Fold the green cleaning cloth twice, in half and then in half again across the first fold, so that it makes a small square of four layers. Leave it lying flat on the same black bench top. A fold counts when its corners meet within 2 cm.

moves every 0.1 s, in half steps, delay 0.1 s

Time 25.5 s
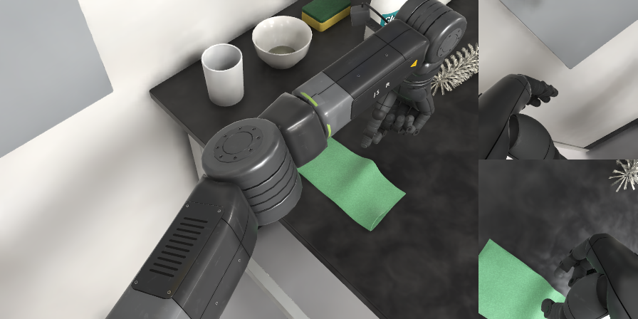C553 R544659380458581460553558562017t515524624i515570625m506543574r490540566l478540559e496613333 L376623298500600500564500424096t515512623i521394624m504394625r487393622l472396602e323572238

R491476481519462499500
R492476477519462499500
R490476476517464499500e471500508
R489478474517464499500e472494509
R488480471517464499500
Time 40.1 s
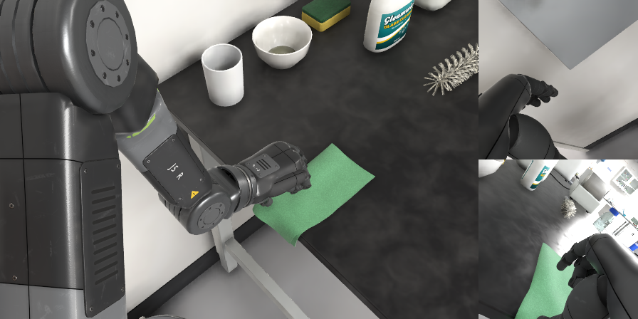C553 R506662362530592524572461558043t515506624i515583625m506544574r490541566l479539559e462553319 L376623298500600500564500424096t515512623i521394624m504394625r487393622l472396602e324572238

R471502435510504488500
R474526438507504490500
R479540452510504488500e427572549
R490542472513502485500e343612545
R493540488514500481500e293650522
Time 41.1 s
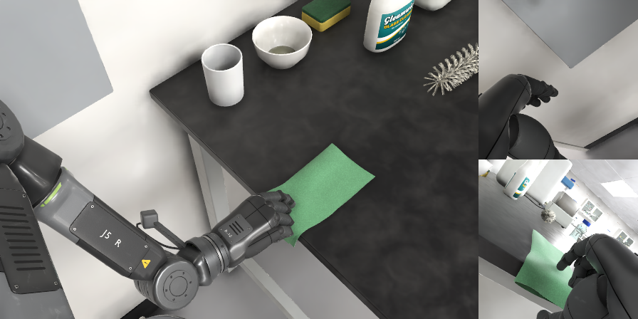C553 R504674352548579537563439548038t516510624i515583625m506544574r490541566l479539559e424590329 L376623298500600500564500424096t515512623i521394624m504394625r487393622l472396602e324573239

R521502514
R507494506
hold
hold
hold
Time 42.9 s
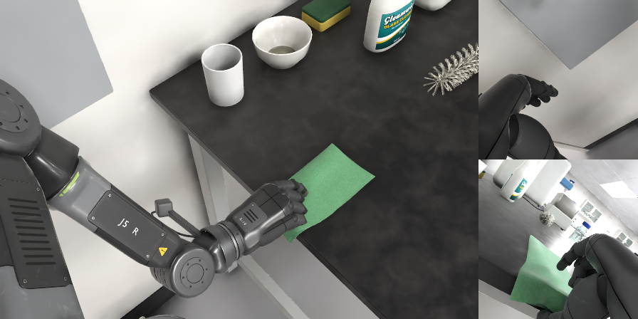C553 R508673356549579538562438548038t516510624i515583625m506544574r490541566l479539559e427589331 L376623298500600500564500424096t515512623i521394624m504394625r487393622l472396602e324572239

R493480489
R494486492
hold
R499496498
hold
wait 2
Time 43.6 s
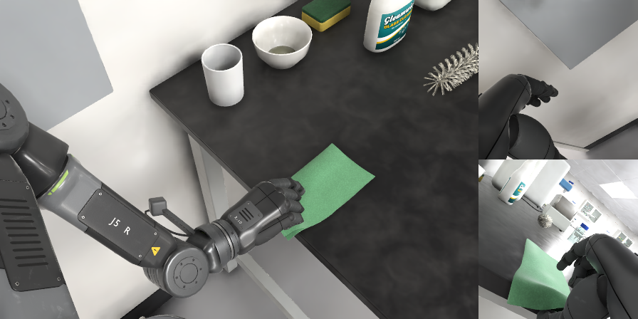C553 R507670354549579538562438548038t516510624i515583625m506544574r490541566l479539559e426586329 L376623298500600500564500424096t515512623i521394624m504394625r487393622l472396602e324572239

hold
R499496498
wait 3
R495494494t500504500i500495500
R492492491
R492488491t500504500i500495500
R493486494t500504500i500495500
R497486495t500504500i500495500
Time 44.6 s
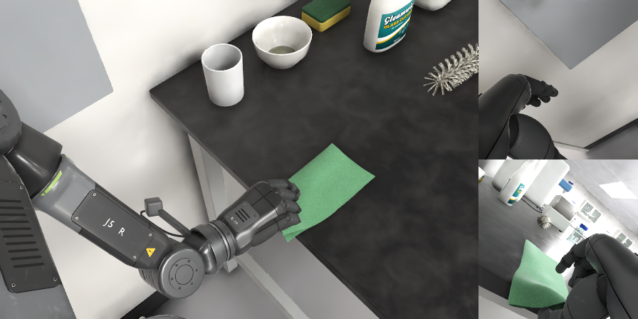C553 R505668353549579538562438548030t515515624i515577626m506544574r490541566l479539559e425584328 L376623298500600500564500424096t515512623i521394624m504394625r487393622l472396602e324572239

R497486495t500504500i500495500
R499486498t500504500i500495500
R499488498t500504500i500495500
R499490498t500504500i500494500
Rt500504500i500494500
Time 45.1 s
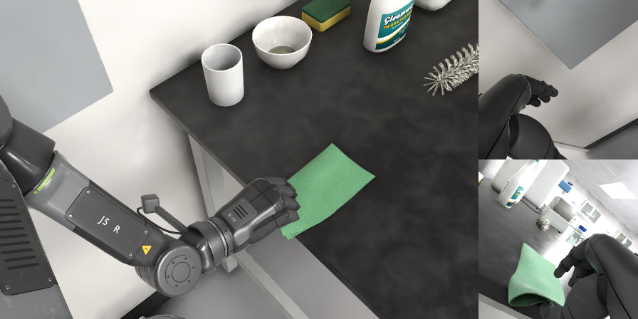C553 R505666353549579538562438548021t515520624i515570626m507544574r490541566l479539559e424582327 L376623298500600500564500424096t515512623i521394624m504394625r487393622l472396602e324572239

R499494498t500503500i500494500
R501494498t499504500i500494500
Ri500494500
R499496498t500504500i501494500
R497498495t500504500i501494500
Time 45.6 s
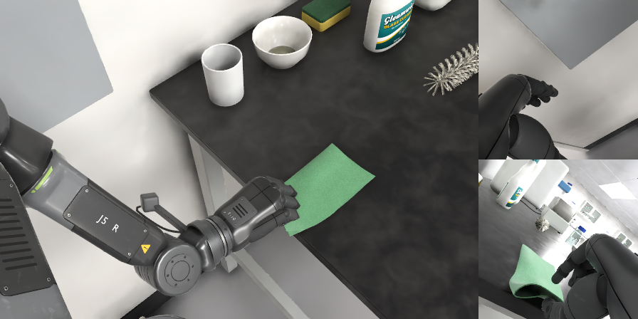C553 R505665353549579538562438548012t515526624i515560626m507544574r490541566l479539559e424581326 L376623298500600500564500424096t515512623i521394624m504394625r487393622l472396602e324572239

Rt500504500i501494500
R497500495t500504500i501494499
R497500495t500505500i501494499
R497500495t500505500i500495499
R497498495t500505500
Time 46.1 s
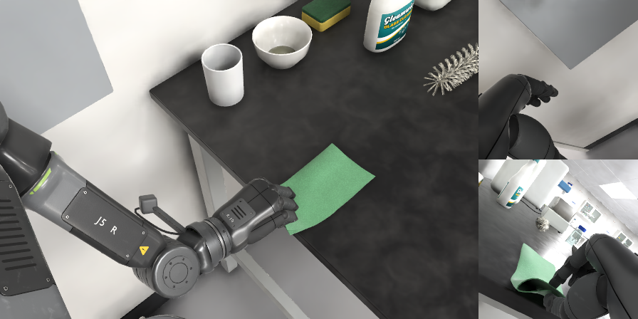C553 R504665353549579538562438548000t515533624i517550625m507544574r490541566l479539559e423581326 L376623298500600500564500424096t515512623i521394624m504394625r487393622l472396602e324572239

Rt500505500i500497499
R499498498t500506500
Rt500507500
Rt500507500
Rt500505499i500498500
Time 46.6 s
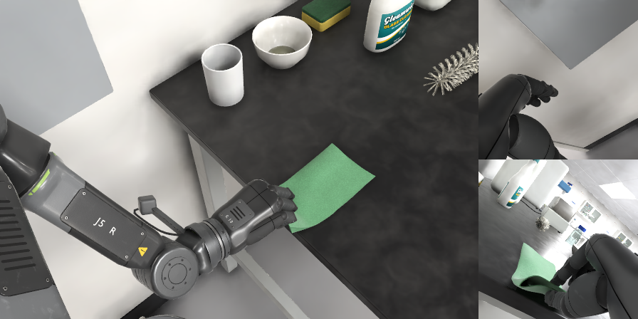C553 R504666353549579538562438548000t515536626i516552626m507544574r490541566l479539559e423581326 L376623298500600500564500424096t515512623i521394624m504394625r487393622l472396602e324572239

Rt501511496i502490497m500500499r500500499
Rt502518493i503483493m500500497r500500497l501500497
Rt503522492i504480492
Rt501524491i501481491m500500497r500500497
Rm500500497r500500497l501500498
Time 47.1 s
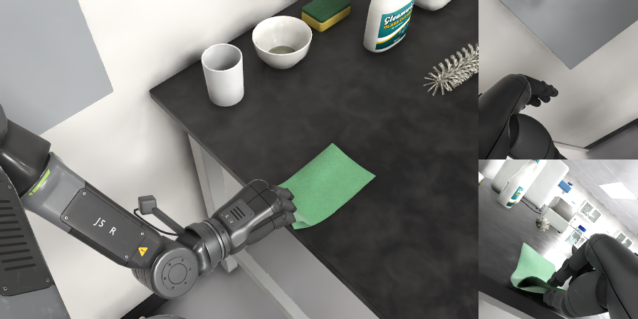C553 R504666353549579538562438548000t515536626i518550625m507544572r490541563l479539557e423581326 L376623298500600500564500424096t515512623i521394624m504394625r487393622l472396602e324572239

Rt502524492i503480491m500500497l501501498
Rm500500497r500500497l500500498
Rm500500497l500500498
Rm500500497r500501497l500500498
R501494498497500503500m500500497l500501498
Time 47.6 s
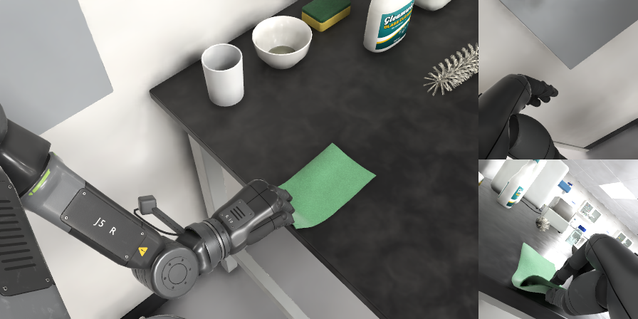C553 R504666353549579538562438548000t514538625i517552626m507544567r491540559l479539553e423581326 L376623298500600500564500424096t515512623i521394624m504394625r487393622l472396602e324572239

R506486502490500512500m500500497
R511478505484500520500m500501498r499501498l500501499
R516470509479500527500m500501498l500501499e581390480
R517466511476500531500r499501499e603378468
R519466512476500532500r500501499e604384458
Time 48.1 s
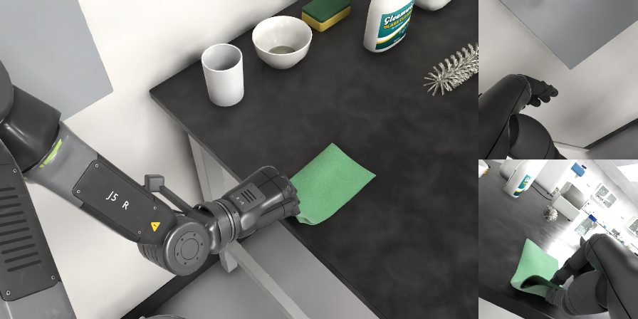C553 R506661354534590527571456555000t514538625i517552626m507545563r490542556l478541551e437562322 L376623298500600500564500424096t515512623i521394624m504394625r487393622l472396602e324572239

R519466512474498532500l500501500e601400448
R521466514474498532500e595418447
R521466514474500532500e586436448
R524468518474500532500e566458461
R526470518474500532500e542480479
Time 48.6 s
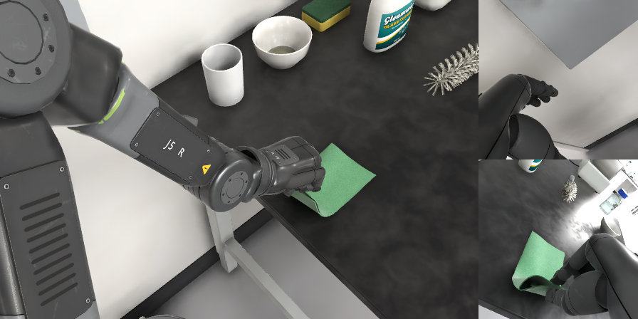C553 R511654357508599506579490561000t514538625i517552626m507545562r490543556l478542551e458544310 L376623298500600500564500424096t515512623i521394624m504394625r487393622l472396602e324572239

R525470520474500532500e516500501
R525472522474500532500e500518523
R526476524474498532500e496534541
R530480526473498534500e510546551
R532488526473500534500e527558558
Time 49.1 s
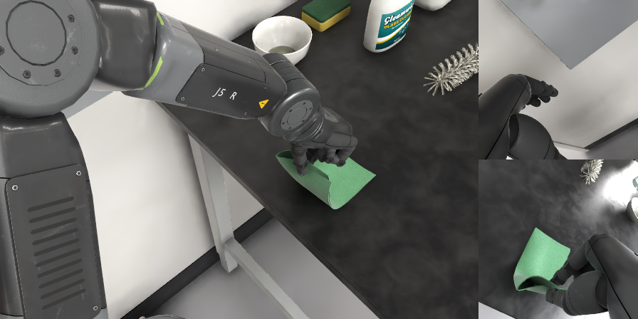C553 R517649362481597485576525560000t514538625i517552626m507545562r490543556l478542551e460548315 L376623298500600500564500424096t515512623i521394624m504394625r487393622l472396602e324572239

R538498528474500532500e548564556
R541510531474500532500e571570555
R543522531474500532500e582584554
R541532531479500527500e582590547
R538540528483500522500
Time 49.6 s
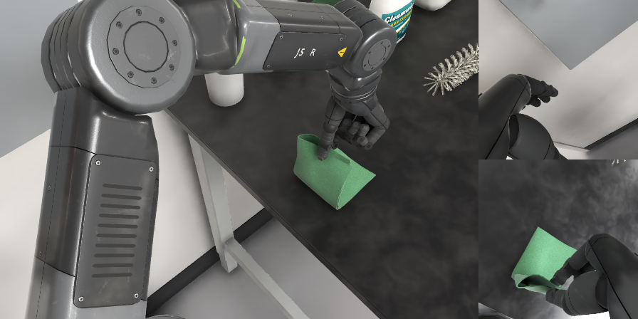C553 R525651369459585467566553553000t514538625i517552626m507545562r490543556l478542551e472562326 L376623298500600500564500424096t515512623i521394624m504394625r487393622l472396602e324571238

R529536521489500516500
R519526514493500508500
R509512505
R500502500
hold
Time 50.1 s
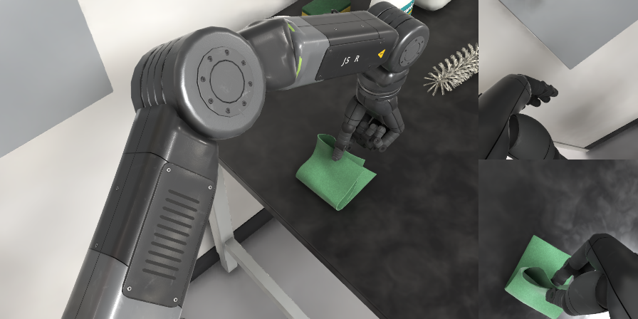C553 R531658372451578460561563548000t514538625i517552626m507545562r490543556l478542551e485577331 L376623298500600500564500424096t515512623i521394624m504394625r487393622l472396602e323572238

hold
hold
hold
hold
R500498500
hold
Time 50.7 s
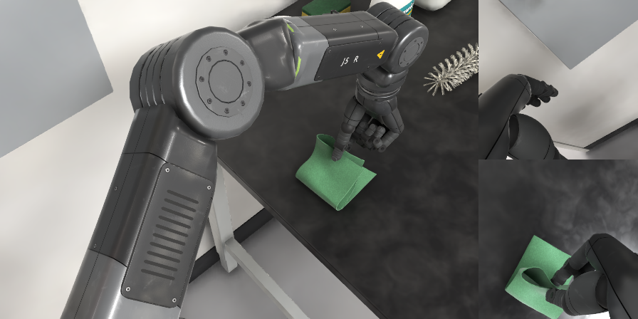C553 R530658373451578461561563548000t514538625i517552626m507545562r490543556l478542551e485577331 L376623298500600500564500424096t515512623i521394624m504394625r487393622l472396602e324572238

R498498499
hold
hold
R509510505500494500500
R517522511500490500500e522546511
R525534516500488500500e530558511
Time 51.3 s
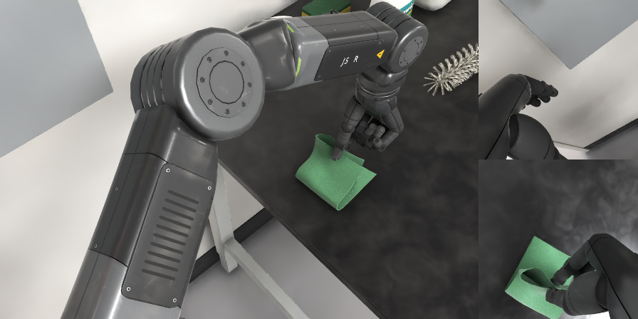C553 R531658373451578460560563549000t514538625i517552626m507545562r490543556l478542551e486578331 L376623298500600500564500424096t515512623i521394624m504394625r487393622l472396602e324572238

R520536516500490500500e533556508
R515532513502494501500e530544503
R508526507502496501500
R504512501
hold
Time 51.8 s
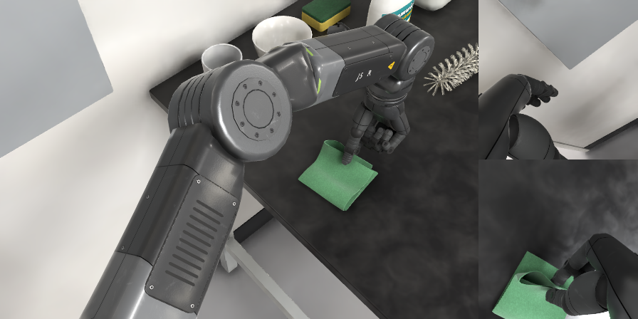C553 R536667377454578457556563553000t514538625i517552626m507545562r490543556l478542551e491589332 L376623298500600500564500424096t515512623i521394624m504394625r487393622l472396602e323572238

hold
hold
hold
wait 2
R497498495
hold
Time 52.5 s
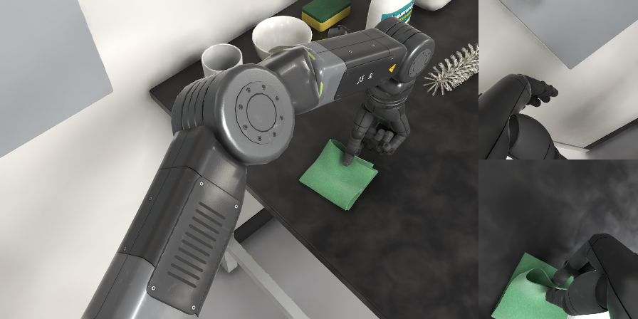C553 R536668377454578457556563554000t514538625i517552626m507545562r490543556l478542551e492590332 L376623298500600500564500424096t515512623i521394624m504394625r487393622l472396602e324572238

hold
hold
R503496503500494500500
R507496504500490500500
R508498502500490500500
hold
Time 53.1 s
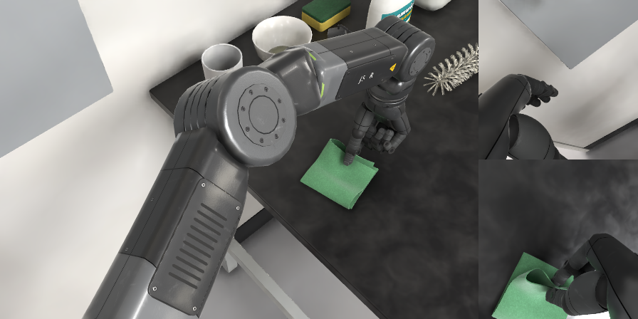C553 R537668378456578455554563556000t514538625i517552626m507545562r490543556l478542551e493591332 L376623298500600500564500424096t515512623i521394624m504394625r487393622l472396602e324572238

hold
hold
R499494498t503522492i504479491
R499490498t502512495i501489495m500499503r500499502l500499501
R500488500t502495499i500507500m500498507r500498506l501498505
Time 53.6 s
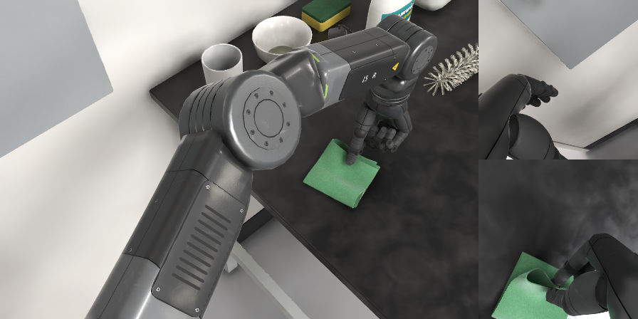C553 R537667378457578454553563557000t514538625i516552626m507545562r490543556l478542551e494591332 L376623298500600500564500424096t515512623i521394624m504394625r487393622l472396602e323572238

R500488500t501483499i499520500m500500508r500497506
R505486506t501480500i499522500m500500507r500499507
R507484511t500486500m500500505l500500502
R512480516t500495500i499505500r500501503
R511474518501500498500r500500502l500500502
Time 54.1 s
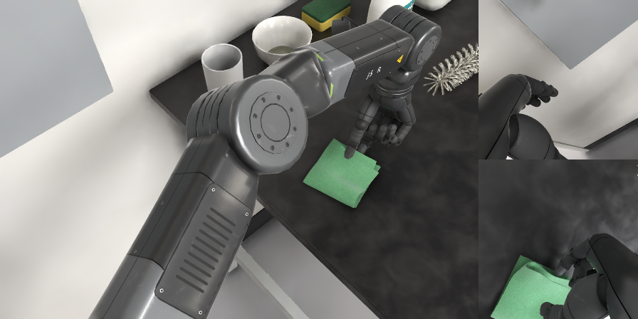C553 R539664380457578454553563557025t515519624i515575626m507543574r490540565l478540557e497594331 L376623298500600500564500424096t515512623i521394624m504394625r487393622l472396602e323572238

R502466509508500494500i500499500
R490458497516498488500
R475454484522496483500l500500501
R468462476525494478500
R461472470528494477500l500499501
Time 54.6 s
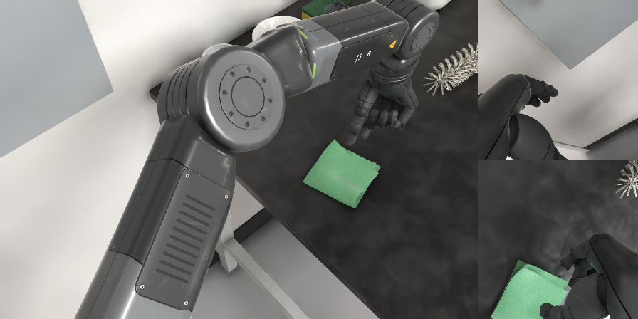C553 R538657381464585462557552564025t515519625i515574626m507543574r490540566l478540559e489583332 L376623298500600500564500424096t515512623i521394624m504394625r487393622l472396602e323572238

R457480462528494475500
R456484458528494475500l501499501
R453488455530494476500
R455492455528494477500
R461494457525494478500
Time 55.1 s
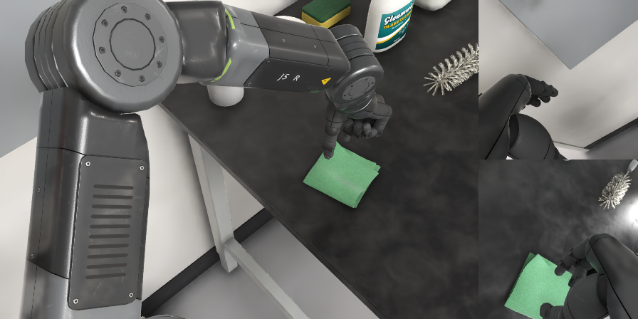C553 R528653373485598484561522576025t515519625i515574626m507543574r490540566l479539560e470560325 L376623298500600500564500424096t515512623i521394624m504394625r487393622l472396602e324572238

R470496462523496480500
R476498468520496483500
R484500477512498489500
hold
hold
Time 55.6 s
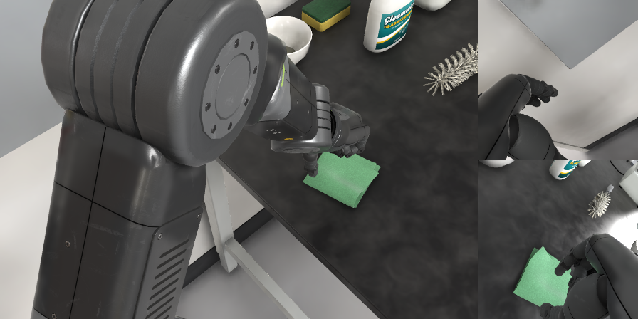C553 R522653366499600500560501580025t515519625i515574626m507543574r490540566l479539560e488544302 L377623298500600500564500424096t515512623i521394624m504394625r487393622l472396602e324572239

hold
hold
R498496499
hold
R504500499495500503500t500495500i500505500
